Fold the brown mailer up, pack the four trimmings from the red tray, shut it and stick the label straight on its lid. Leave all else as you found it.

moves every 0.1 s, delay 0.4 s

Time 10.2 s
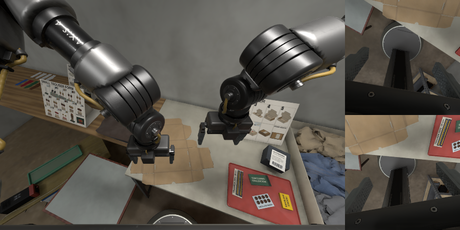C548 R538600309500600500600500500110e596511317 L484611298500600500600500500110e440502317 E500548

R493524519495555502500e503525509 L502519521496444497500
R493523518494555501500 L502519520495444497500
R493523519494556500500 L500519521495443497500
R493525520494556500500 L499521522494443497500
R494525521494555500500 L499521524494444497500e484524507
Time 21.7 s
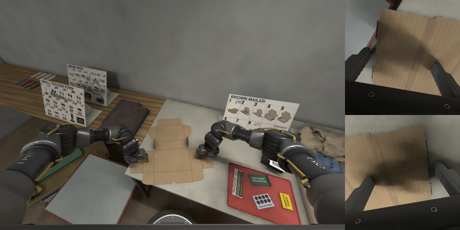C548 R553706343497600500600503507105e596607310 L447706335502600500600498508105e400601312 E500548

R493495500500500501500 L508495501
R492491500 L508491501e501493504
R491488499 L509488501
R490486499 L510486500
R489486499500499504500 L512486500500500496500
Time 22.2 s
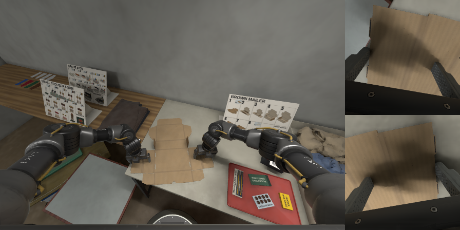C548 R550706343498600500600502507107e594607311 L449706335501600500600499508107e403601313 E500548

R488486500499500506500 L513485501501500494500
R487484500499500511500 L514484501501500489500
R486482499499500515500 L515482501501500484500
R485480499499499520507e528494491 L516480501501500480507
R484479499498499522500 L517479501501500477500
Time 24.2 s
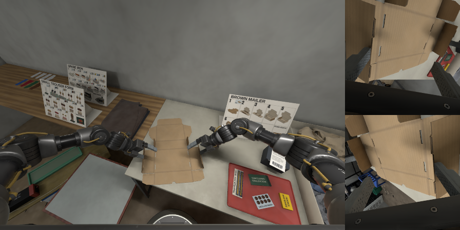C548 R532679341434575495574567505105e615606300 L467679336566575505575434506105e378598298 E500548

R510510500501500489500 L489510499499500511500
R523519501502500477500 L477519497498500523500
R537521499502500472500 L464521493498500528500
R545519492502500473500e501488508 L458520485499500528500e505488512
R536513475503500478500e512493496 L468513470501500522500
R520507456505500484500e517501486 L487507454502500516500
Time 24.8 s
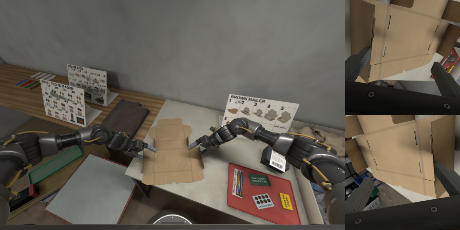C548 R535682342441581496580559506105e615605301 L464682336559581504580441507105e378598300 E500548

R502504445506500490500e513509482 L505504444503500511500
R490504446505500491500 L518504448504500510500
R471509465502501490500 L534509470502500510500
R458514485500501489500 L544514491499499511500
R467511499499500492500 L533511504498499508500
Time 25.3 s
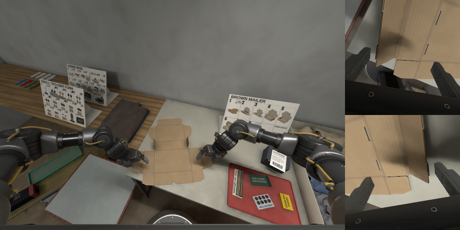C548 R550689330475597501596525508105e617602301 L451689322525597505596474507105e380594303 E500548

R485505501
hold
R500498497
hold
hold
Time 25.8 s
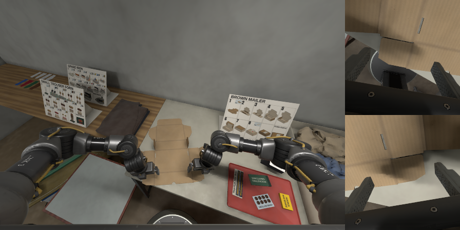C548 R537693317489599504599510508105e604610303 L466693311510599506599489508105e400603309 E500548

hold
R500502503 L500502503
hold
hold
hold
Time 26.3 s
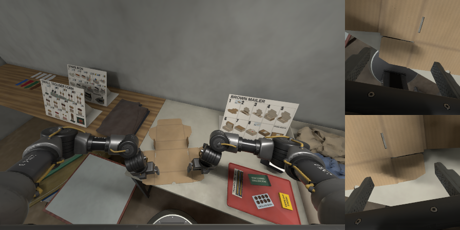C548 R537693318489599504599510508105e603610305 L466693312510599506599489507105e401603311 E500548

hold
hold
R500518499497500497500 L502518499496500503500
R499534498495500494500 L504534498494500506500e526514502
R498534498496500495500 L504533498495500505500
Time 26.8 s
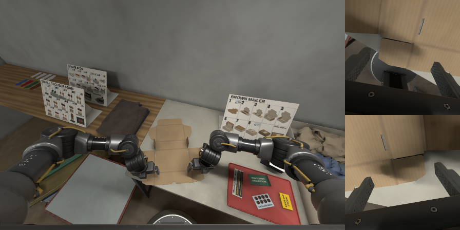C548 R537693318489599504599510508105e603610305 L466693313510599506599489508105e401603311 E500548

R498521500 L502520501
R499510500 L501510501
R498505499 L502506499
R495502499 L504503499
R492502498 L508502499
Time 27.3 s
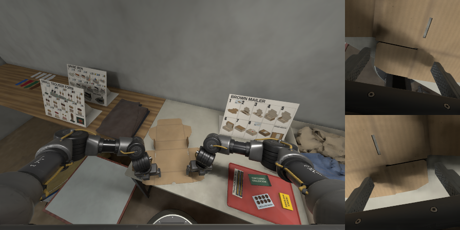C548 R536704317495600499600505508105e596614304 L467704312505600500600495508105e408607311 E500548

R488501498 L511501500
R489501499 L512501500
R492500500 L509500500
R493499500 L508499500
R493496500 L508496500
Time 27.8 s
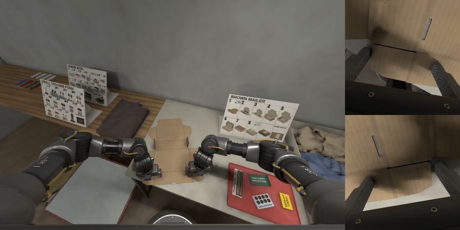C548 R535706318496600500600504508106e594615304 L469706313503600500600497508106e411609311 E500548

R492493499e500496504 L509493500
R492490499 L509490501
R491488499 L510488501
R489487500 L511486501500500497507
R488487500 L512486501500500496500
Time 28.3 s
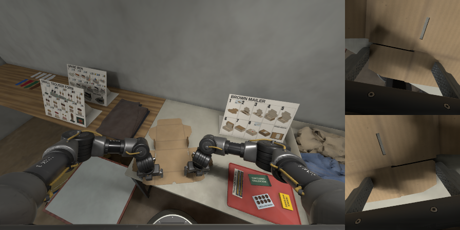C548 R534705317497600500600503508108e592616305 L470705312502600500600498508108e412609311 E500548

R487485499500500506507 L514485501500500493500
R485484499499500510500 L515484501501500490500
R484483499499500512500 L517483501501500488500e483493499
R482483499499500513500 L518483501501500487500
R481484499499500514500 L520484501501500486500
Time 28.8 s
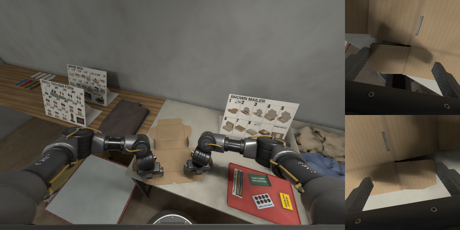C548 R532700318498600500600502508108e591613307 L471700313502600500600498508108e413607313 E500548

R481487498499500513490 L521486501501500486490
R481489498499500513500 L521488501500500486500
R482491498499499514500 L519490501500500485500
R484493499498500518491 L516493501501500483491
R487495499498500520482 L514495501501500480482
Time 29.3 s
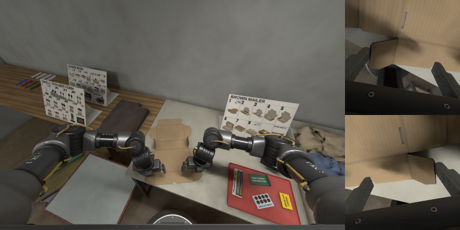C548 R528691318484599499598516507107e596611308 L476691314516599502598484508107e407603314 E500548

R490499499498500520500 L511499501501500480500
R491504499498500518480 L509504501501500482480
R492513499499500512500 L507513501501500488500
R492518500500500506485 L508518501500499494484
R492517500 L509516501
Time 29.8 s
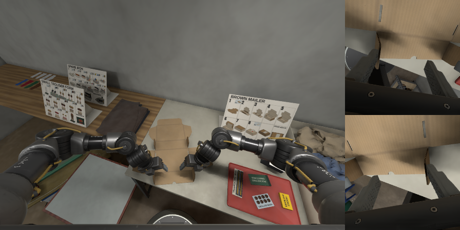C548 R521685317462593497592538507079e604611303 L483685314538593503592462507080e398604309 E500548

R492516500500500501490 L509515500500500499490e509507499
R492515499 L509515500
R492515499 L508515501
R492514499 L507515500
R492513499 L507513500
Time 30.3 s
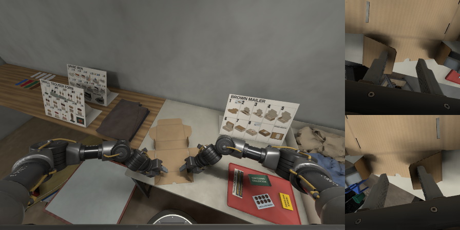C548 R517691316450587496586550507043e607616296 L487691314549587504587451507043e393610301 E500548

R492513499e491504501 L507513500
R494513500 L507512500
R496508500 L505508500
hold
hold
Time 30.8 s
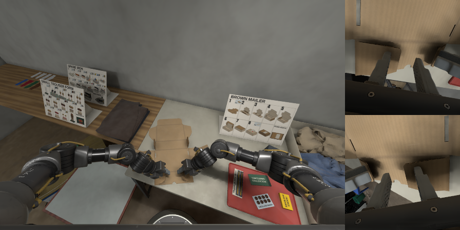C548 R513699316450586496586550507040e602620295 L490699314550587504586450507040e398614301 E500548

R512484501500500496500 L489484500500500504500
R524465501500500491540 L477467499499500508511e486475515
R530455503502497487540 L473457502500502511500
R526462500504491487540 L479463501501506512500
R519475501508481489540 L490475506505514510500
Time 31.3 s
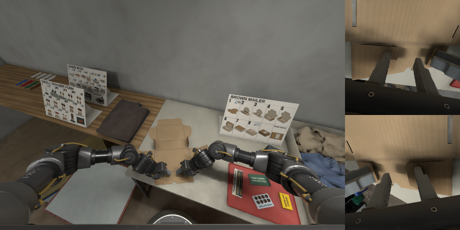C548 R512701316451587496587549507040e600621295 L491701314549587504587451507040e400616301 E500548

R512488501510472491540 L501490510507522506500
R507495500510467493539 L508499512508526503500
R505497500510466494500 L510502513508526502500
R505498500511465494500e491488514 L510503513508526502500e519490514
R505497500511465493500 L510502513508527502500
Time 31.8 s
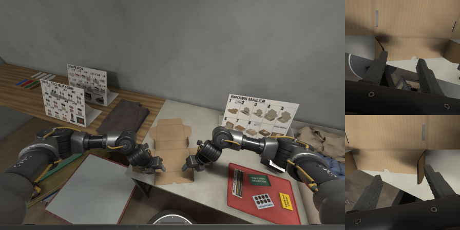C548 R524684317469595498592531526078e605610304 L482685315534594503594466493051e398603310 E500548

R505497500511466493500e490484516 L511502513508527502500
R505498500511466494500e491482515 L510502513508526502500
R505499501511466494500e493485512 L510502514509526502500
R504499501511466494500e493490509 L510502513509526502500
R504500500511466494500 L511502513508526502500
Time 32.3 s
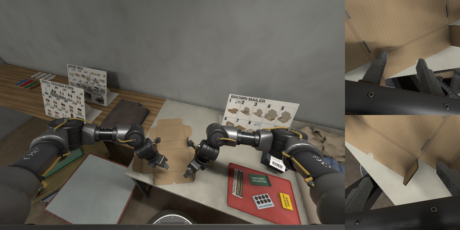C548 R527682316481598501561512578110e600604311 L487685322531595500581474447051e407598316 E500548

R504503501510468494500 L510503513508526502500
R503522499503479496500 L510504513508526502500
R503538498496490498500e499522487 L509505512509526502500
R502533497e500521487 L509509512508525501500
R501513499498500500500 L508515510507522501500
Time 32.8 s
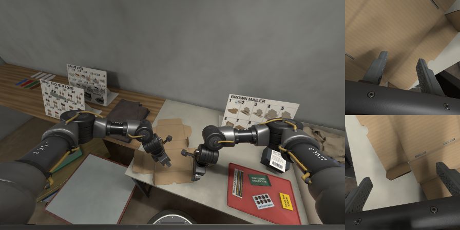C548 R529682317487599511507490599110e597598316 L493687329528596500549486414051e417594321 E500548

L506531507504513501500
R500500500 L503543504502505501500e521522491
L501537501
L500520501
L500510500
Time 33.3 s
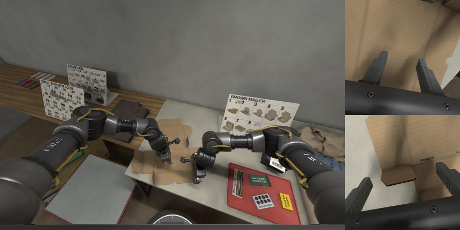C548 R530693316489599506492493599110e595604312 L497692334526597502509499400051e426592324 E500548

L500507499
L500507499
L500508499
L500509499500500500500
hold
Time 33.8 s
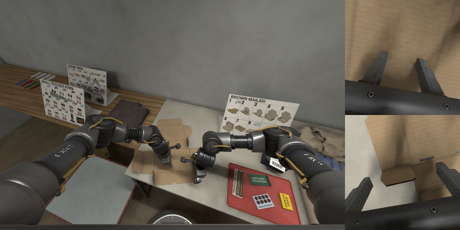C548 R530693316489599506492493599110e596604312 L498705335525597502508500400051e432600320 E500548

hold
R500518501498500500500 L500510499
R499533502
R500528506498500500500 L500511499
R501509512
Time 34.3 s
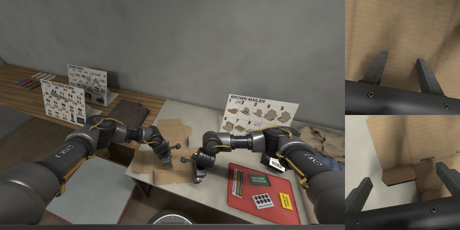C548 R530693317489599507493493599110e596604313 L498705336526597502508500400051e433600321 E500548

R502490514501500500500
R501480513502500500500
R500475515502500500500
R499476518503500500500
R498477524504500501500
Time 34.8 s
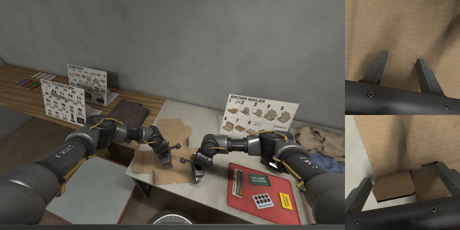C548 R530702319489599504493495600110e594608311 L498705336526597502508500400051e433600321 E500548

R498479529505501501500
R498482535506501500500 L500511499
R497488538506500500500e495486510
R497494540505500500500e494489508
R498500539504500500500e493493506
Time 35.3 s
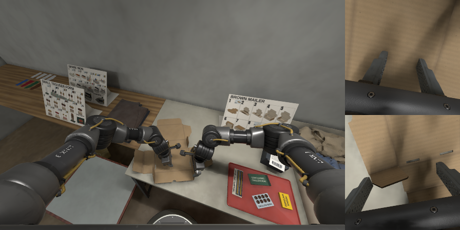C548 R530689327488599509492491599110e595602315 L498705337526597502508500400050e433600321 E500548

R498507538e490498504
R498511535501500500500e487500504
R498502528496500500500e485494508
R496489525492500500500
R496489531489500499500
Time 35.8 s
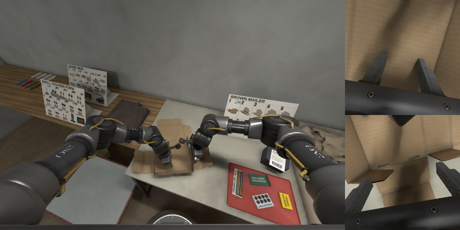C548 R528685343489598515492484598110e593596319 L498705336526597502508500400050e433601321 E500548

R496498538487500499500
R497515535489501499500e442493509
R497528526493501499500e438501502
R499536516497500499500e444511494
R501537508e451519487
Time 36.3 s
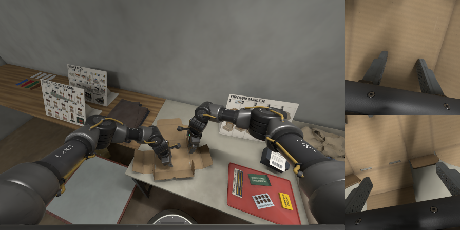C548 R527683358489599503492496600110e582591324 L498705336526597502508500400050e433600321 E500548

R502538503e453526480
R502529498e474520485
R501516493e509507498
R502499490500501500500e537492511
R502484490499500500493e544483514
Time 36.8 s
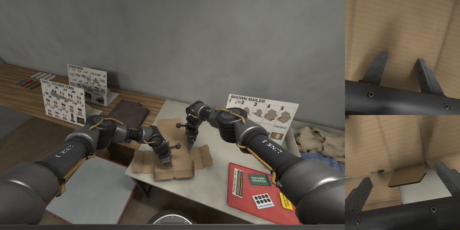C548 R526697366490599493492506600110e554594324 L498705336526597502508500400050e433601321 E500548

R502474490498500500500e539479513
R501472485496500500487
R501475478494500500500
R502481472493500500487
R504488469493500499500
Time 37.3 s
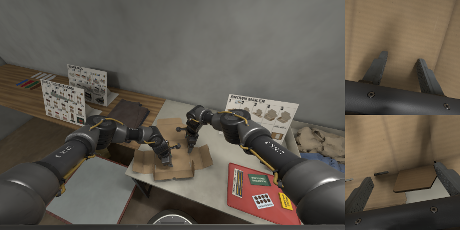C548 R526698363490599494493505600104e557595324 L498705336526597502508500400050e433600321 E500548

R504496467493499499500
R503501472493499499500 L497499496
R502506481493500500500 L493482490500500500460
R501508490 L489466484500500500460
R501509492 L486460478500500501460e473476509
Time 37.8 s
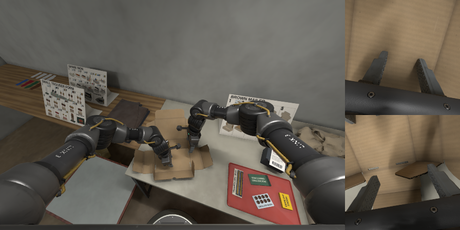C548 R527686352491599489493511599082e573587327 L498705336526597502508500400050e433600321 E500548

L483468469500500502460e477481506
L481479462499500504472e482489502
L478488458499500505500e486496499
L477491457499500505500e489498499
L469495465499500507500
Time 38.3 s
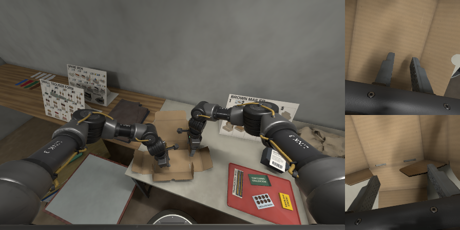C548 R527686347490598485493514599082e577588326 L494693328525597503508501400021e425595323 E500548

L460499476498500509500
L464500495498500508500
L480497514498500504500
L493496527497500501500
L498498530495500500500
